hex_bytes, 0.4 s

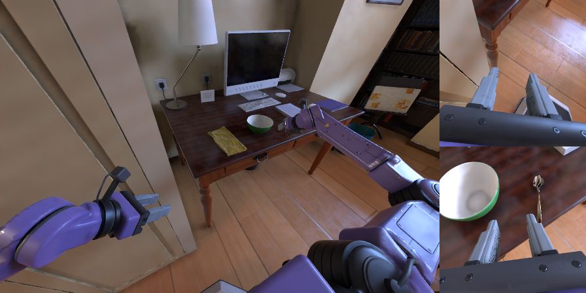R 330 404 627, -1 67 74, 100 0 2, 42. L -168 386 205, 43 71 57, 80 0 -61, 44. Camera 504, 0 65 76, 100 0 0

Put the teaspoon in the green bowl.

7A59448AD6C585090B8D880080080080080080088C
